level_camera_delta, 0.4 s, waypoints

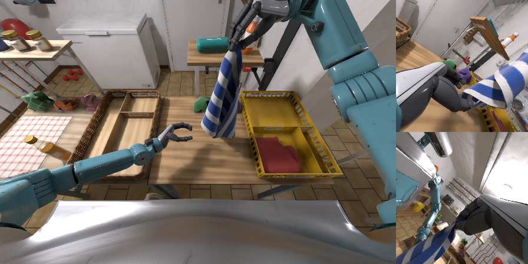R 96 169 369, -59 77 -24, -71 -64 -29, 0, tips 17 43 123, 21 56 125, 5 47 126. L -39 501 318, 99 10 4, 5 -14 -99, 42, tips 15 -18 124, 21 -75 125, 4 -75 125. Base. Head 0 57. Camera 661, 0 84 54, 100 0 0

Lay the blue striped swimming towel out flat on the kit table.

R500500500t502527486i499480490m501489493 L579552508477491464501t500500500i500500500m500501500 B500500500
